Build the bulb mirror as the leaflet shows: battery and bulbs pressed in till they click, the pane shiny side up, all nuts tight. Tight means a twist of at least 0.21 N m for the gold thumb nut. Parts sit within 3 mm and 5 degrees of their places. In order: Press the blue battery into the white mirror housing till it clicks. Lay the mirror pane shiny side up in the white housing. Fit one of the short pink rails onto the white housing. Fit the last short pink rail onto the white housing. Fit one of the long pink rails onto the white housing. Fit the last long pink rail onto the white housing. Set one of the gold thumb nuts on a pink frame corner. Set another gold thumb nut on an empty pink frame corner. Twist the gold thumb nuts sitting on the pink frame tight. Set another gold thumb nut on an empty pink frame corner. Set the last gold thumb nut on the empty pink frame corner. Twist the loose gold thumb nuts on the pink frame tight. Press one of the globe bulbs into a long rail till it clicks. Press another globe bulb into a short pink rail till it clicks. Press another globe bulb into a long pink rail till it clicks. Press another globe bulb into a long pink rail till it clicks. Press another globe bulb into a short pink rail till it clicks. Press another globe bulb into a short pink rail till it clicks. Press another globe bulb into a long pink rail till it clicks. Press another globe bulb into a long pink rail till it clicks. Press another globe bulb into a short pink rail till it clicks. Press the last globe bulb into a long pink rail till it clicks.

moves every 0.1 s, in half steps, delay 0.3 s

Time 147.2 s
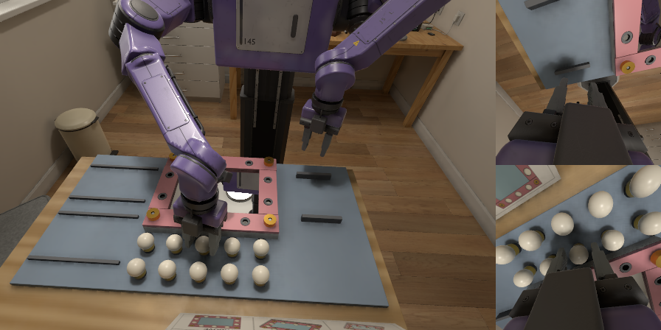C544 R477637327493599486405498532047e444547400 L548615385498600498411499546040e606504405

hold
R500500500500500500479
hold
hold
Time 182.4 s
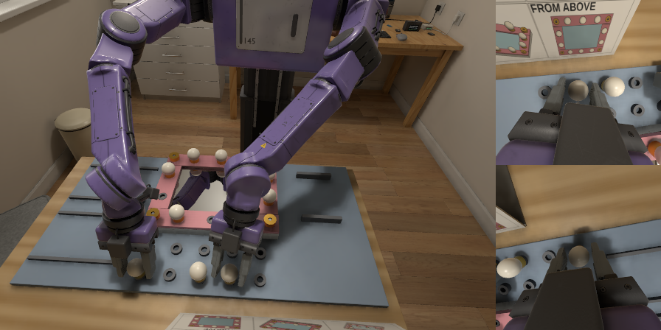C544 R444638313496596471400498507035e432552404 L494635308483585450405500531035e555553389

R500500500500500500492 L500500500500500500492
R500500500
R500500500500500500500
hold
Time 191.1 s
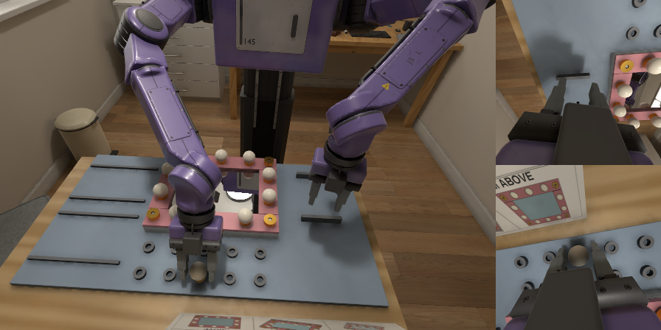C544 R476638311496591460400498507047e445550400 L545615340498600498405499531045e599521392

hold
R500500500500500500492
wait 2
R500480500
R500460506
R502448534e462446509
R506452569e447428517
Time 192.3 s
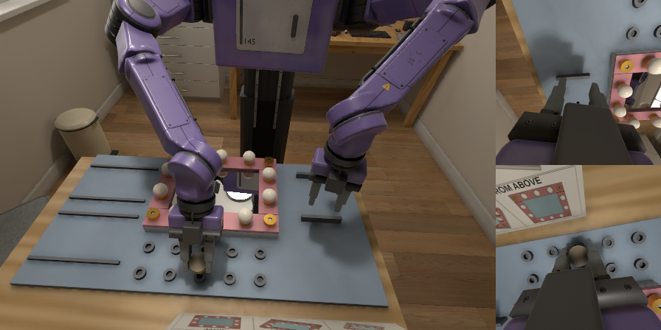C544 R477631316496591459400498507034e438540402 L545615340498600498405499531045e599521392

R513498596e479456521
R509512566e488480511
R504518535
hold
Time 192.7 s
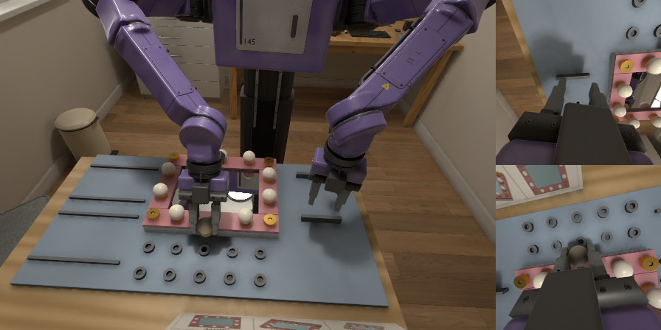C544 R479626336496591459400499507034e431528407 L545615340498600498405499531045e599521392

hold
hold
hold
R501502502
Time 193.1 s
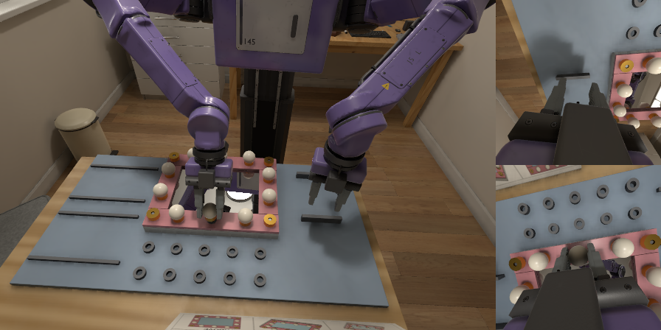C544 R480628342496591460400498507034e431528407 L545615340498600498405499531045e599521392

R501506502
R501514502
R501520502
R501524502
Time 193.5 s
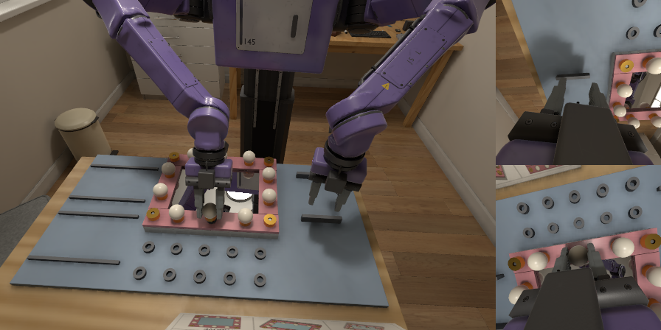C544 R480629342496591460400498507034e431528407 L545615340498600498405499531045e599521392

R501522502
R499518502
hold
R499506504
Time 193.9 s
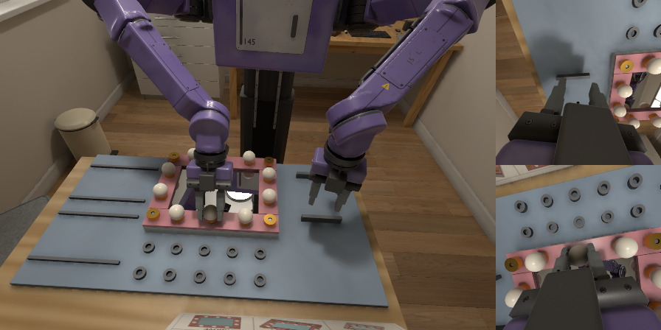C544 R480632342496591459400498507034e432529407 L545615340498600498405499531045e599521392

R499502504
hold
hold
hold
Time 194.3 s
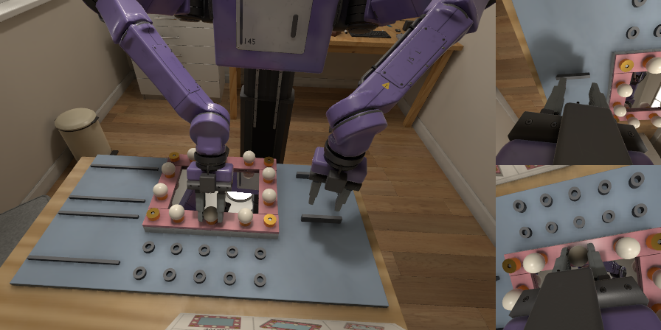C544 R480632342496591459400498507034e432529406 L545614340498600498405499531045e599521392

R499498502500500500500
hold
hold
hold
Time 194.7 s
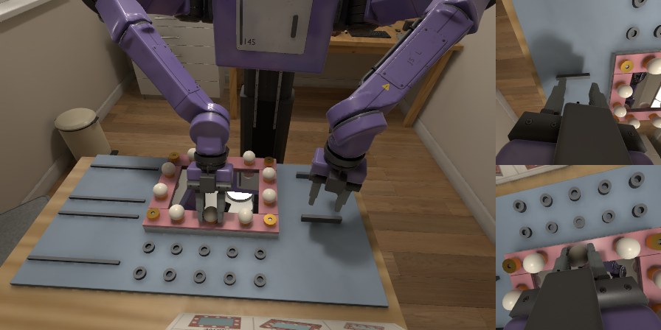C544 R480632342496591459400499507034e432529406 L545615340498600498405499531045e599521392

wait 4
R499498502500500500514
R499500502500500500511
hold
R500488500
R499468502502500501535
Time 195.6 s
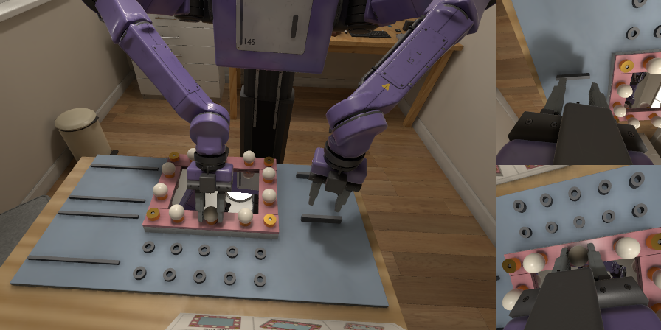C544 R480632342496591459400499507048e432529407 L545615340498600498405499531045e599521392

R492442506
R481424513504500501500
R452426527508500500500e447460544
R420440543513500500500e422470558
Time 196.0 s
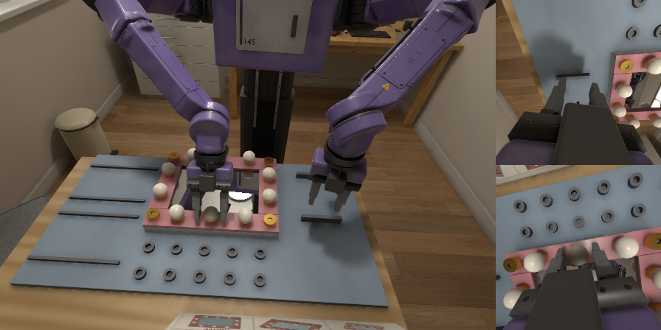C544 R480629342496591459400498507079e431526408 L545615340498600498405499531045e599521392

R389456554517500499500e403484573
R373468561520500498500e397490584
R367472566521500498500e401498591
R366474570521500498500e406506595
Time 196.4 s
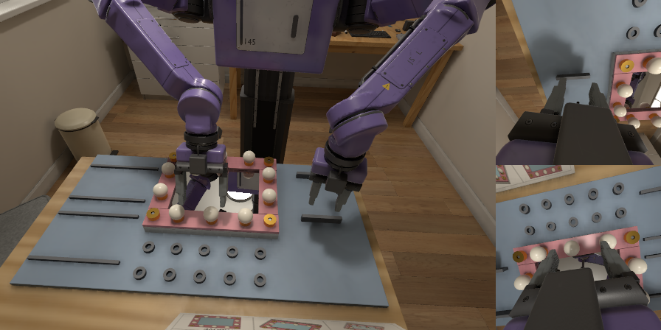C544 R472618346496593463400498507080e421520416 L545615340498600498405499531045e599521392

R368472569521500500500e414512597
R369472567521502500500e425518596
R371472567521500500500e433524597
R371472567521500500500e441528597
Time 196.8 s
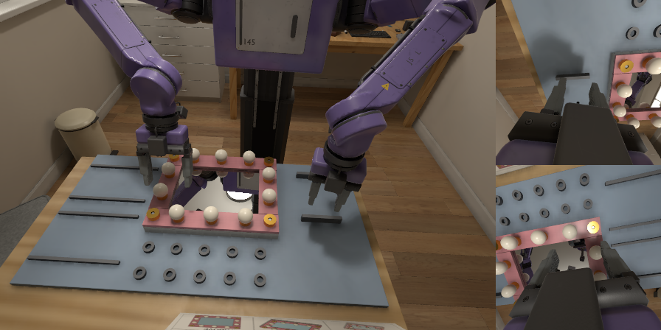C544 R451613357497596473400499506080e405521431 L545615340498600498405499531045e599521392

R372472570521500500500e448534595
R372472570523500501500
R375474568523502499500
R376476565525500499500
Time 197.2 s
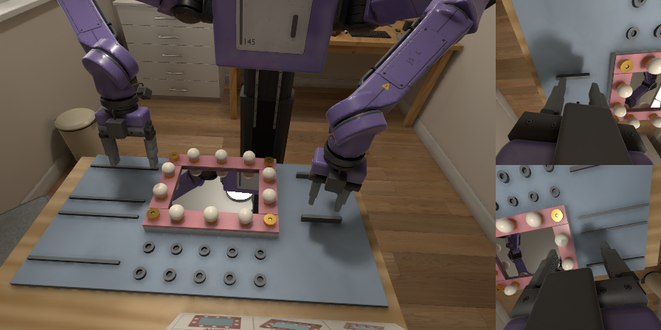C544 R430608367497599483400498506080e394525447 L545615340498600498405499531045e599521392

R403482552523500499500
R438488533
hold
hold
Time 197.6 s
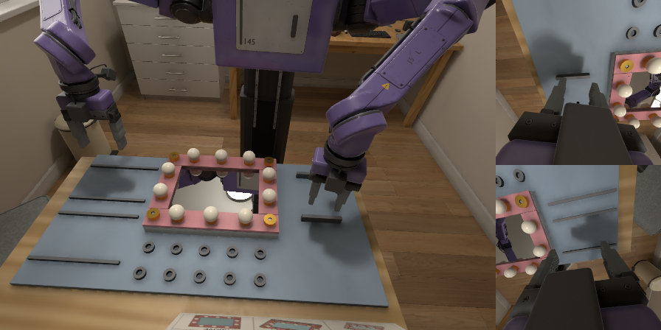C544 R410603377498600495400498506080e389531459 L545615340498600498405499531045e599521392

hold
hold
hold
hold
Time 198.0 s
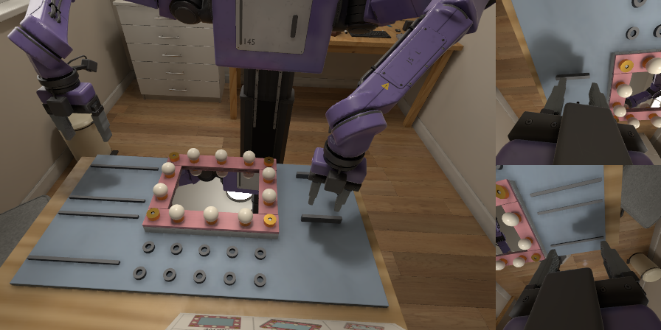C544 R405602380498600500400498506080e389531459 L545615340498600498405499531045e599521392

hold
hold
hold
hold
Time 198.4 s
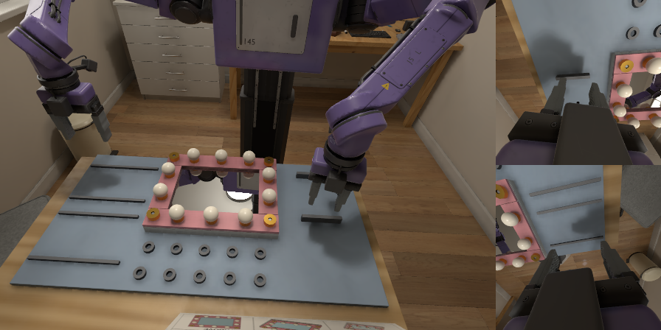C544 R405602380498600500400498506080e389531459 L545615340499600498405499531045e599521392

hold
hold
hold
hold
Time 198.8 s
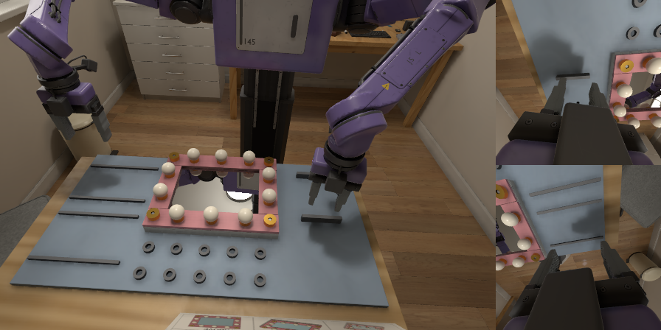C544 R405602380498600500400498506080e389531459 L545615340498600498405499531045e599521392

hold
hold
hold
hold
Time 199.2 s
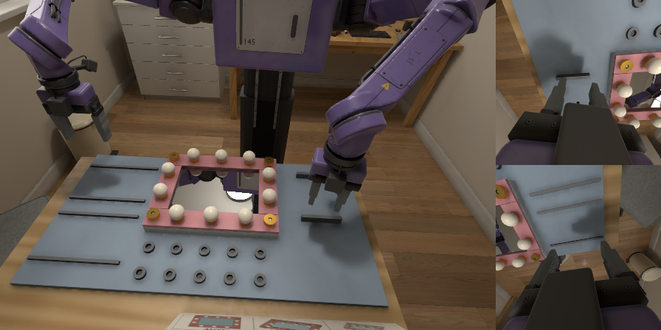C544 R405602380498600500400498506080e389531459 L545615340499600498405499531045e599521392

done
